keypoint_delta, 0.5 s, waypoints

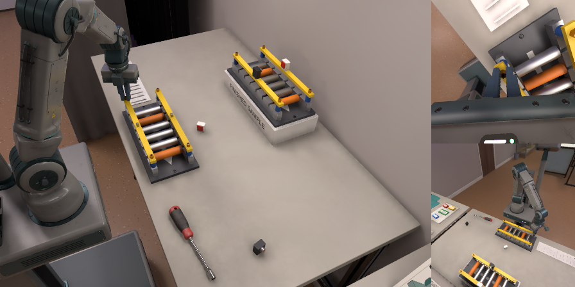R -308 748 947, 0 100 -1, 100 0 -5, 9. Base. Camera 843, 0 72 69, 100 -1 0

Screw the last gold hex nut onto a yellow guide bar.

R500500500523500518477500483 B500500500
